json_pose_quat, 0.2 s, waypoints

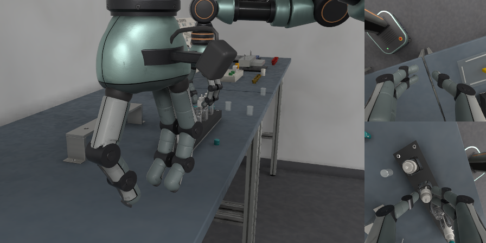R 372 -356 930, 0 0 -100, -76 64 0, 25, tips 0 -21 146, 12 21 146, -12 20 147. L 421 333 1013, 0 0 -100, 60 80 0, 26, tips 0 22 146, 12 -21 146, -12 -21 147. Base. Camera 374 656 1164, 5 -96 -28, -100 -5 0
{"right": {"position": [0.372, -0.356, 0.930], "rotation": [0.000, -0.421, 0.907, -0.002], "gripper": 0.025, "thumb": [0.000, -0.021, 0.146], "index": [0.012, 0.021, 0.146], "middle": [-0.012, 0.020, 0.147]}, "left": {"position": [0.421, 0.333, 1.013], "rotation": [0.000, 0.317, 0.948, -0.001], "gripper": 0.026, "thumb": [0.000, 0.022, 0.146], "index": [0.012, -0.021, 0.146], "middle": [-0.012, -0.021, 0.147]}, "base": [0.000, 0.000, 0.000]}

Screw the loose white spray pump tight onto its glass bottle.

{"right": {"position": [0.372, -0.357, 0.927], "rotation": [0.000, -0.411, 0.912, -0.001], "gripper": 0.014, "thumb": [0.000, -0.015, 0.146], "index": [0.012, 0.017, 0.147], "middle": [-0.012, 0.015, 0.147]}, "left": {"rotation": [0.001, 0.317, 0.949, -0.002], "thumb": [0.000, 0.022, 0.145]}, "base": [0.000, 0.001, 0.001]}
